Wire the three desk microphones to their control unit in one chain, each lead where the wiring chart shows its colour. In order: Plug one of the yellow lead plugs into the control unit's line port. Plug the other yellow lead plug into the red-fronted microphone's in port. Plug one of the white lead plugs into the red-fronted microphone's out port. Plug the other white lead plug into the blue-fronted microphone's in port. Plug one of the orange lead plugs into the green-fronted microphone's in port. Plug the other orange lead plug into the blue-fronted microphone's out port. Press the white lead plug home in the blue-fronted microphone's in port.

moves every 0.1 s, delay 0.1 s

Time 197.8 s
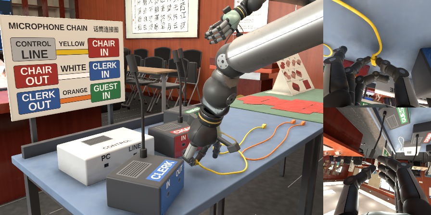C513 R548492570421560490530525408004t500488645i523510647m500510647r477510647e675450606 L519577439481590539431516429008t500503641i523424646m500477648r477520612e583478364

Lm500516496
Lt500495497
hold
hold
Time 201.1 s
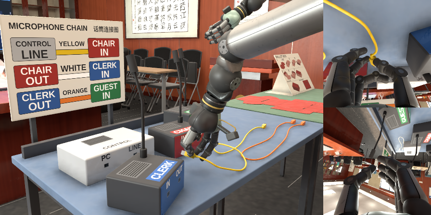C513 R548491570421560490530525408004t500488645i523510647m500510647r477510647e675450606 L516571440467592521428489432006t500499639i523469647m500475649r477520612e579475368

L492495503486502511500
L492495503486503511500
L491495503486503511500
L490496504486502511500
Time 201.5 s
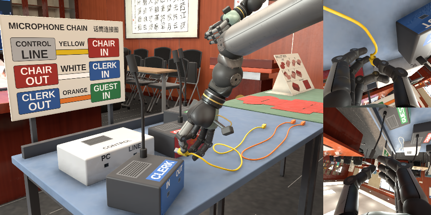C513 R548492570421560490530525408004t500488645i523510647m500510647r477510647e675450606 L511569441452588503429464440006t500499639i523469647m500475649r477520612e574473377

L487497505486502511500
L483497506486503511500e482499535
L481499505486503511500e486500536
L479500503486502512500
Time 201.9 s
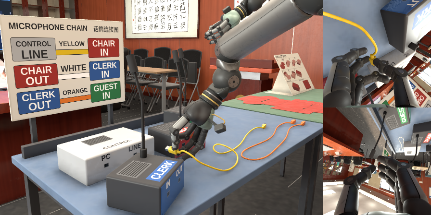C513 R548492570421560490530525408004t500488645i523510647m500510647r477510647e675450606 L505568442439578488434441453006t500499639i523469647m500475649r477520612e567473389

L480501502486502511500
L481501501487502510500
L482503496490502508500e496511519
L484505491493501506500e498514506
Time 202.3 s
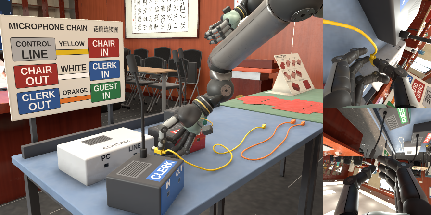C513 R548492570421560490530525408004t500488645i523510647m500510647r477510647e675450606 L495568443426563476444423469006t500499639i523469647m500476649r477520612e563475403

L488506489495501504500e499511501
L492505491e500505500
L494503493499501502500e501503499
L495503493e500502500
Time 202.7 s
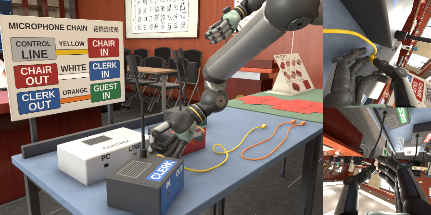C513 R548491570421560490530525408004t500488645i523510647m500510647r477510647e675450606 L489571440422557472449418476006t500499639i523469647m500476649r477520612e563479404

L498501496499500501500e500502503
L500499499
hold
hold
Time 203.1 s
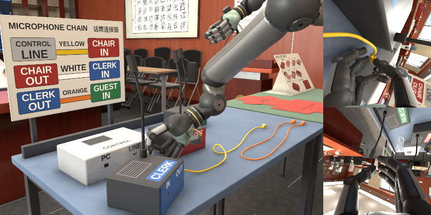C513 R548491570421560490530525408004t500488645i523510647m500510647r477510647e675450606 L487572438421555472450417477006t500499639i523469647m500476649r477520612e563479403

hold
hold
L499499503499500500500
L498500506498501500500
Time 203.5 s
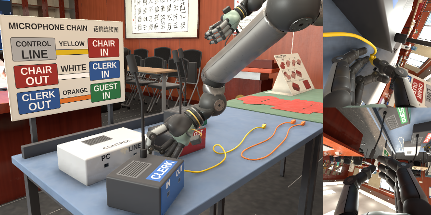C513 R548492570421560490530525408004t500488645i523510647m500510647r477510647e675450606 L487572438421555472450417477006t500499639i523469647m500476649r477520612e563480403

L497501508498501501500
L496501507498501501500
hold
hold
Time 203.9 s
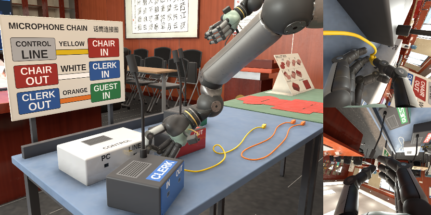C513 R548492570421560490530525408004t500488645i523510647m500510647r477510647e675450606 L485573441421554471450416481006t500499639i523469647m500476649r477520612e562481407

hold
hold
L500498501
L499498503
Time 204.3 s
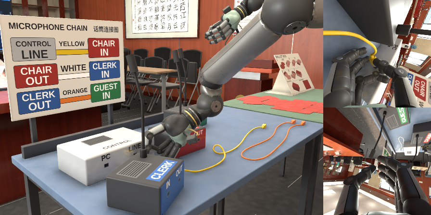C513 R549491570421560490530525408004t500488645i523510647m500510647r477510647e675450606 L485572441421554471450416481006t500499639i523469647m500476649r477520612e562481408

L498498503
L499498502
L499498502
L498499503
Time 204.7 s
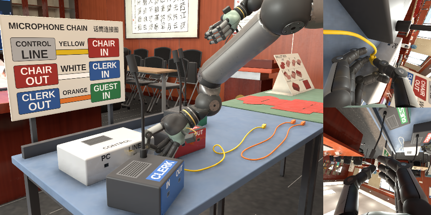C513 R548492570421560490530525408004t500488645i523510647m500510647r477510647e675450606 L484572442421554471450416481006t500499639i523469647m500476649r477520612e562481409

L497499504
L497499504
hold
hold
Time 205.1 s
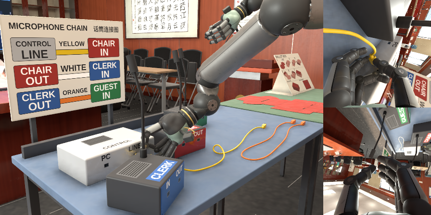C513 R549491570421560490530525408004t500488645i523510647m500510647r477510647e675450606 L483572443421554471450416481006t500499638i523469647m500475649r477520612e562481410

hold
L498499501500503501500
L496499501500505501500e500499492
L496499502501504501500e502502493
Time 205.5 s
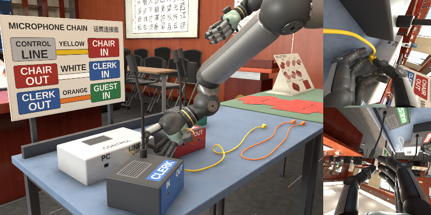C513 R549492570421560490530525408004t500488645i523510647m500510647r477510647e675450606 L483572443420553473450415482006t500499638i523469647m500475649r477520612e562481410

L496499503e501504497
hold
L497499504
hold
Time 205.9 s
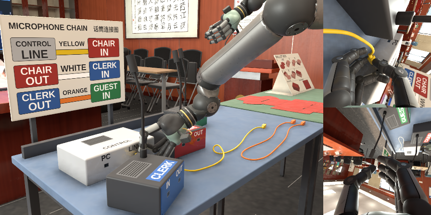C513 R549491570421560490530525408004t500488645i523510647m500510647r477510647e675450606 L482572444419553475450415483005t500498637i523469647m500475649r477520612e562482407

hold
hold
Lt500514508m500487500
Lt500523510
Lt500528511m500486501
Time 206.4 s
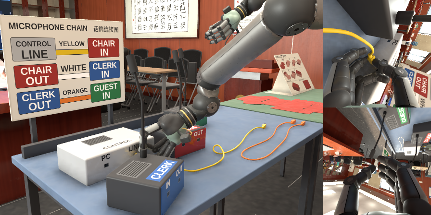C513 R549491570421560490530525408004t500488645i523510647m500510647r477510647e675450606 L482572444419553475450415483008t500499638i523469647m500474649r477520612e562482407

L499499502t500513505m500492500r500499502
Lt500496499m500499500r500499504
Lt500488496m500503500r500498505
Lt500489495m500504500r500498506
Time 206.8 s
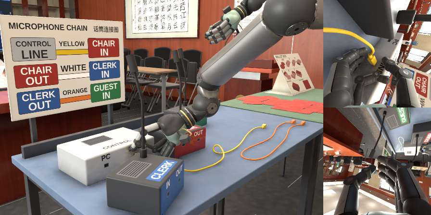C513 R549491570421560490530525408004t500488645i523510647m500510647r477510647e675450606 L482572444419553476450415483040t500519647i523469647m500461650r477520611e562482407

Lt500493497r500497506
Lt500496498r500497506
Lr500496506
Lr500496505
hold
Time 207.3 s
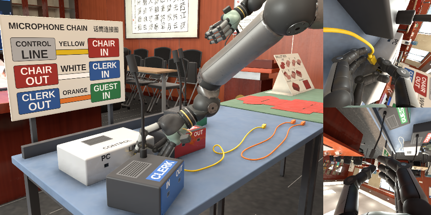C513 R549491570421560490530525408004t500488645i523510647m500510647r477510647e675450606 L482572444418553476450415483025t500508643i523469647m500465650r477520613e562481407

L499500501r500496504
L503502498r500497503
L507505495
L510505493r500499500
L511502492t500500501m500500499r500502498
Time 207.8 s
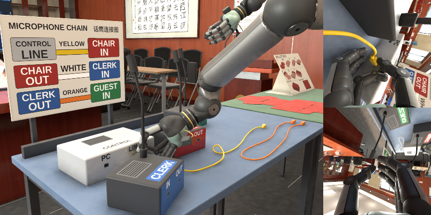C513 R548492570421560490530525408004t500488645i523510647m500510647r477510647e675450606 L483574443419553476450415483026t500508643i523469647m500465650r477517615e562482406

L508501494r500502497
Lt500498500m500499499r500502498
Lt500496500
Lt500494498
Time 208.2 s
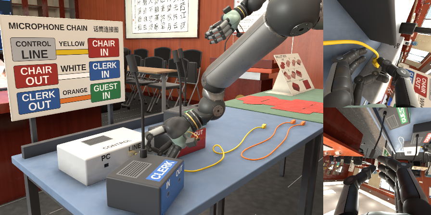C513 R549491570421560490530525408004t500488645i523510647m500510647r477510647e675450606 L485574441419553476450415483027t500509644i523469647m500465649r477519612e563482404

Lt500493497
Lt500493496
Lt500494496
L504501498t500495495
L506500497
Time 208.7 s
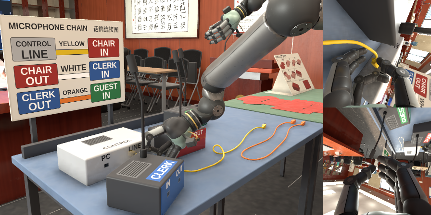C513 R548492570421560490530525408004t500488645i523510647m500510647r477510647e675450606 L485574441419553475450415483025t500507643i523469647m500464649r477519612e563482404

Lt500497497
Lt500499500
Lt500501502
Lt500503504
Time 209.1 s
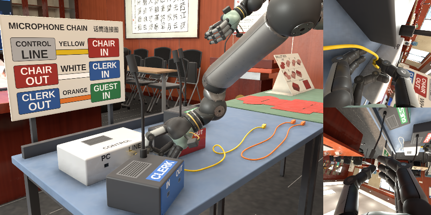C513 R548492570421560490530525408004t500488645i523510647m500510647r477510647e675450606 L486574441419553476450415483024t500505641i523469647m500464649r477519612e563482403

Lt500504505
Lt500504505
Lt500503503
Lt500503501m500508498
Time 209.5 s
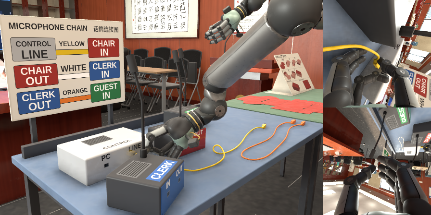C513 R549491570421560490530525408004t500488645i523510647m500510647r477510647e675450606 L487574440419553476450415483027t500509646i523469647m500464649r477519612e563482403

Lt500498498m500513500
Lt500485489
Lm500510500
L501500500m500512499
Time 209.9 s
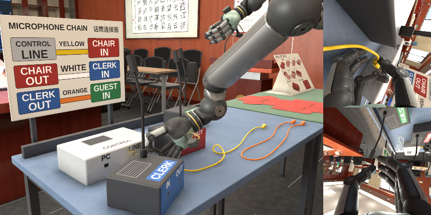C513 R548492570421560490530525408004t500488645i523510647m500510647r477510647e675450606 L486574440419553475450415483015t500507644i523469647m500474648r477519612e563482403

Lm500512499
Lm500509499
Lm500512497
hold
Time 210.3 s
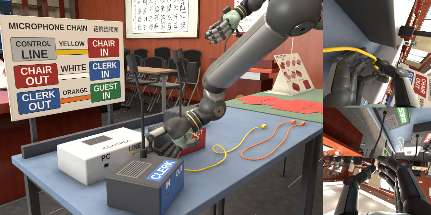C513 R548492570421560490530525408004t500488645i523510647m500510647r477510647e675450606 L486574440419553475450415483001t500503640i523469647m500484648r477519612e563482403

hold
L502499500
L501498499
L500498498
L499498498
hold
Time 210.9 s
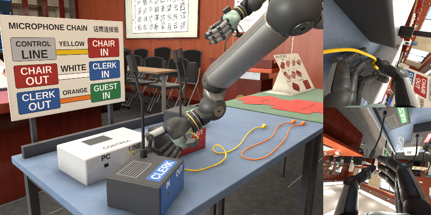C513 R548492570421560490530525408004t500488645i523510647m500510647r477510647e675450606 L486574440419553476450415483000t500502640i523469647m500484648r477519612e563482402

hold
L501498500
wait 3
Lt500506503m500490500
Lt500508505m500491500
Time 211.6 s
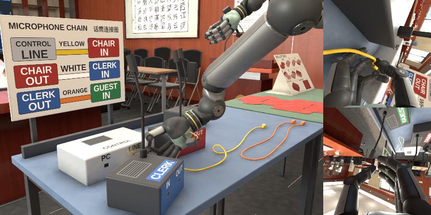C513 R548492570421560490530525408004t500488645i523510647m500510647r477510647e675450606 L485574440419553476450415483000t500501639i523469647m500484648r477519612e563481402

Lt500511505m500492499
Lt500509504m500489500
Lt500503501m500493501
Lt500498500m500495500
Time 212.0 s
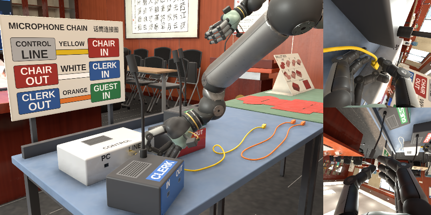C513 R548492570421560490530525408004t500488645i523510647m500510647r477510647e675450606 L485573440419553476450415483021t500511644i523469647m500472648r477519612e563481402

Lm500499499
Lt500497500
Lm500499499
Lm500499499
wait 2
L503499500
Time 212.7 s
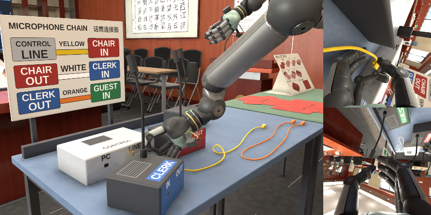C513 R548492570421560490530525408004t500488645i523510647m500510647r477510647e675450606 L485573440419553476450415483021t500508644i523469647m500469647r477519612e563481402

L505499501
L505498501
L504497501
L503497500
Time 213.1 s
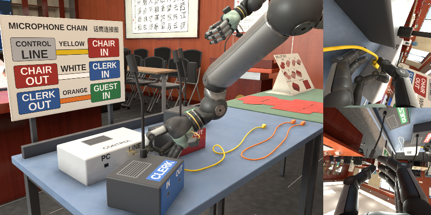C513 R548492570421560490530525408004t500488645i523510647m500510647r477510647e675450606 L487573440419553476450415483021t500508644i523469647m500469647r477519612e563482402

hold
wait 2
Lt500495498m500508502
hold
Lt500496498m500510501
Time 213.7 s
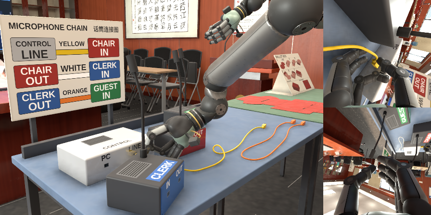C513 R548492570421560490530525408004t500488645i523510647m500510647r477510647e675450606 L487573440419553476450415483019t500507644i523469647m500470647r477519612e563481402

Lm500512499
Lm500512498
Lt500498499m500511498
Lm500514497
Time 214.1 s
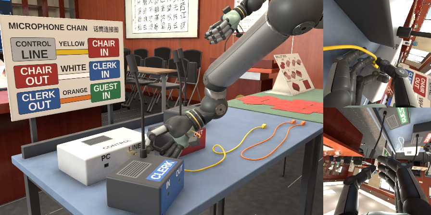C513 R548492570421560490530525408004t500488645i523510647m500510647r477510647e675450606 L487573440419553476450415483006t500505643i523469647m500481648r477519612e563481402

Lm500513496
hold
hold
hold
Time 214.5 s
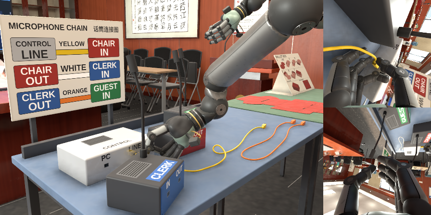C513 R548492570421560490530525408004t500488645i523510647m500510647r477510647e675450606 L487573440419553476450415483004t500505643i523469647m500484648r477519612e563481402

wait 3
L499498500
L498498500
L498498500
L497498501
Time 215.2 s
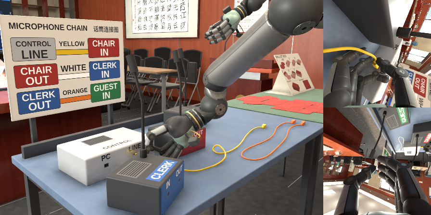C513 R548491570421560490530525408004t500488645i523510647m500510647r477510647e675450606 L487573440419553475450415483004t500505643i523469647m500484648r477519612e563481402

L496499502
L496499504
L495498506
L495498506
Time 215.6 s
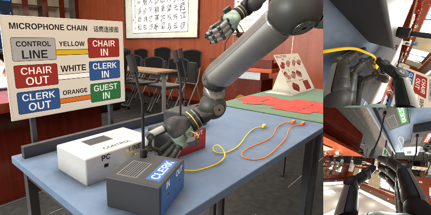C513 R549491570421560490530525408004t500488645i523510647m500510647r477510647e675450606 L486573440419553475449415483003t500505643i523469647m500484648r477519612e563481402

L495498506
L496498505
Lt500495498
L497497505t500494496
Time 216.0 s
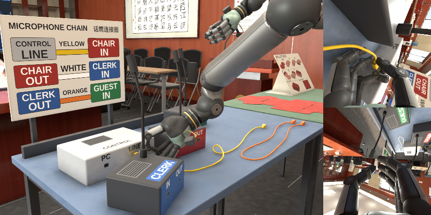C513 R549491570421560490530525408004t500488645i523510647m500510647r477510647e675450606 L484573441419553475449415483004t500505643i523469647m500484648r477519612e563482404

Lt500492495
Lt500491495
Lt500491495
hold
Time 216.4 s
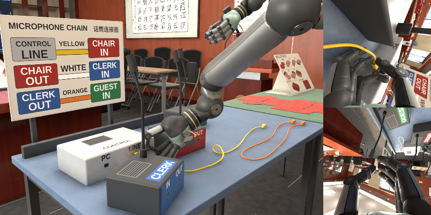C513 R548491570421560490530525408004t500488645i523510647m500510647r477510647e675450606 L484573441419554475449416483003t500504642i523469647m500483648r477519612e563482404

hold
L497498505
L497498506
L496498507
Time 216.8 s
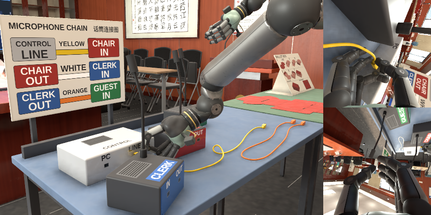C513 R549491570421560490530525408004t500488645i523510647m500510647r477510647e675450606 L484573441419554475449416483003t500503641i523469647m500483648r477519612e563482404

L496498508
L496498509t500499500
L496498508
L496498507
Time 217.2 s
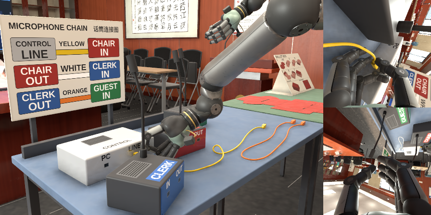C513 R549491569421560490530525408004t500488645i523510647m500510647r477510647e675450606 L484573442419553475449415483003t500503641i523469647m500483648r477519612e563482405

hold
Lt500498500
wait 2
L499498504
L500498502
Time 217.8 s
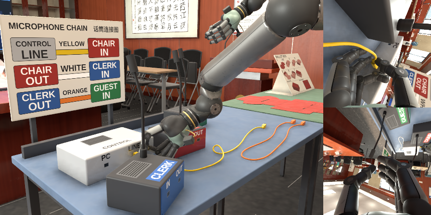C513 R549491570421560490530525408004t500488645i523510647m500510647r477510647e675450606 L484573442419553475449415483003t500503642i523469647m500482648r477519612e563482405

L501498500
L502497499
L502497498t500499499
L503497498t500498498
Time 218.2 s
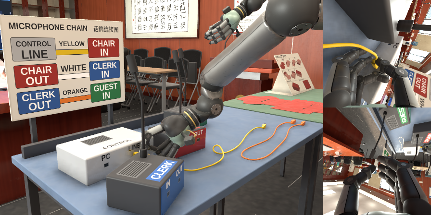C513 R548492570421560490530525408004t500488645i523510647m500510647r477510647e675450606 L484573442419553476450415483003t500504642i523469647m500483648r477519612e563482404

L503498498t500497497
Lt500496497
Lt500495497
Lt500494497
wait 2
Lt500507505m500489501
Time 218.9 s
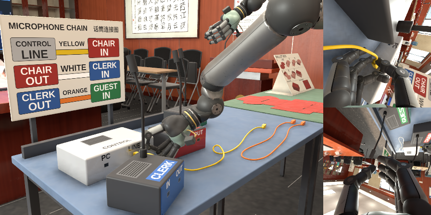C513 R548492570421560490530525408004t500488645i523510647m500510647r477510647e675450606 L484573442419553476450415483003t500504642i523469647m500484648r477519612e563482403

Lt500510506m500490500
Lt500512507m500491500
Lt500502501m500490499
Lt500497498m500490499
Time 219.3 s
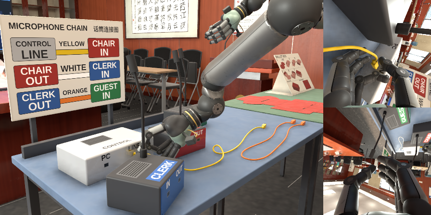C513 R549491570421560490530525408004t500488645i523510647m500510647r477510647e675450606 L485572441419553476450415483021t500513648i523469647m500474648r477519612e563481403

Lt500495497m500490499
Lm500493499
hold
Lt500498499
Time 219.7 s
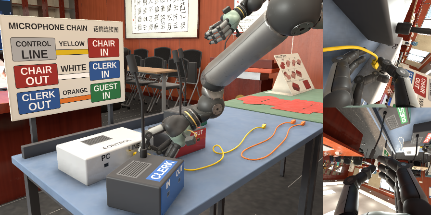C513 R548492570421560490530525408004t500488645i523510647m500510647r477510647e675450606 L485573441419553476450415483028t500509645i523469647m500464647r477519612e563482403

hold
hold
L506493505
L513486510
L521480513500502498500e499492500
